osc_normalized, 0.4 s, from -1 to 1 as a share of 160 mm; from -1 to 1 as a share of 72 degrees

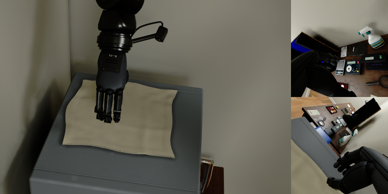R 321 -604 379, -1 1 -100, 70 72 0, 22, tips 13 23 104, 18 57 105, 3 58 105, -10 58 102. L 498 -15 495, 0 0 -100, -100 0 0, 81, tips 13 10 103, 18 -89 104, 3 -89 105, -11 -90 102. Camera 723 -61 935, -52 -60 -61, -79 61 7

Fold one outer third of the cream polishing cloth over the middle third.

[-0.002, -0.002, -0.001, 0.000, 0.000, 0.000, 0.38, 0.000, -0.009, 0.000, 0.000, 0.016, 0.005, 0.000, 0.000, 0.000, 0.000, 0.000, 0.000, -0.003, 0.000, 0.003, 0.000, 0.000, 0.000, -1.00, 0.000, 0.000, 0.000, 0.000, 0.000, 0.000, 0.000, 0.000, 0.000, 0.000, 0.000, 0.000]
